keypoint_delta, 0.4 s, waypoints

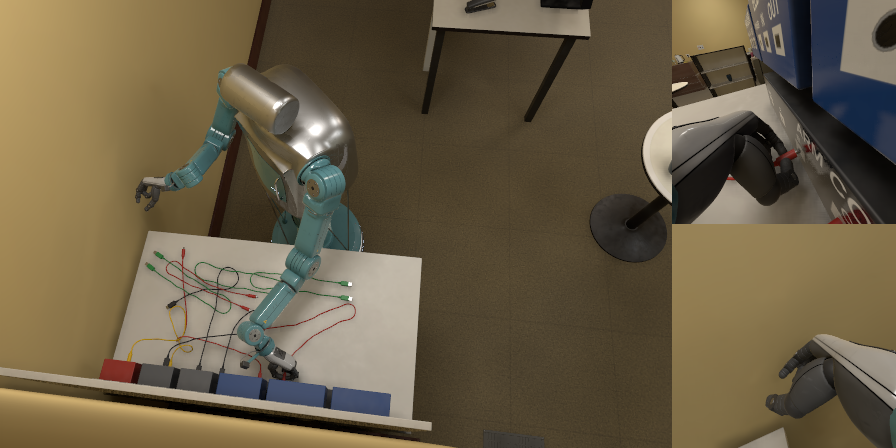R -744 1590 741, -55 58 -61, -74 0 67, 17, tips 15 24 125, 15 70 125, 7 43 74. L -248 1759 167, -6 86 -51, -99 0 11, 0, tips 18 -35 106, 19 -56 108, 7 -45 63. Base. Camera 1781, -4 92 38, 100 4 0

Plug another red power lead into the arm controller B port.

R500500500503500497496500503t500500500i500500500m500500500 L498495492501500499501500499t503482490i504518487m500500500 B500500500
